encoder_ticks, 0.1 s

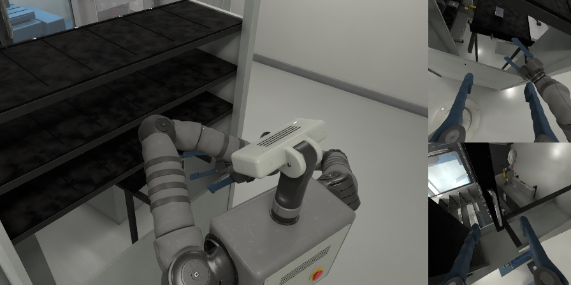R joints 48 54 -69 101 117 -15 54, 614 -110 931, 54 79 -29, -32 -13 -94, 97. L joints 116 -10 -99 117 -142 117 109, 388 -113 1058, 65 8 -75, 31 -94 16, 124. Camera -303 462 1925, 62 -47 -62, -56 -83 6
2600,2657,1266,3201,3375,1872,2660,97,3364,1935,923,3379,428,3379,3284,124

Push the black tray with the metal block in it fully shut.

2523,2735,1355,3260,3456,1828,2599,121,3364,1934,923,3378,428,3380,3283,124
